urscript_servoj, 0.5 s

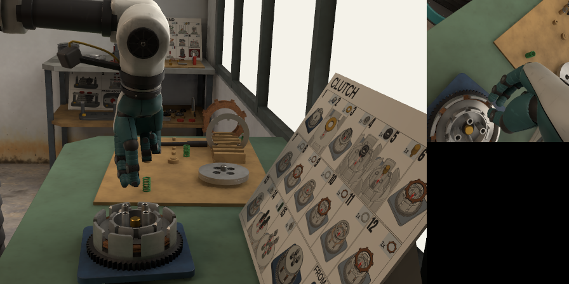R joints 5 67 68 81 -89 -100, 296 -651 903, -7 -37 -93, 17 91 -38, 8, tips 15 35 124, 24 59 125, 7 59 126, -10 41 64, -22 40 57. Torso joints 406. Base. Camera 57 -1351 1175, 46 84 -28, 88 -47 4
servoj([0.0951, 1.1718, 1.1910, 1.4180, -1.5485, -1.7478])
rq_move(233)
set_thumb([0.015, 0.035, 0.124])
set_index([0.024, 0.059, 0.125])
set_middle([0.007, 0.059, 0.126])
set_ring([-0.010, 0.041, 0.064])
set_little([-0.022, 0.040, 0.057])
set_torso([0.406])
set_base([0.000, 0.000, 0.0000])

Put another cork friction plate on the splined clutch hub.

servoj([0.0645, 1.2237, 1.2240, 1.4812, -1.5437, -1.7237])
rq_move(232)
set_ring([-0.010, 0.041, 0.066])
set_little([-0.022, 0.040, 0.060])
set_base([0.000, 0.000, 0.0002])
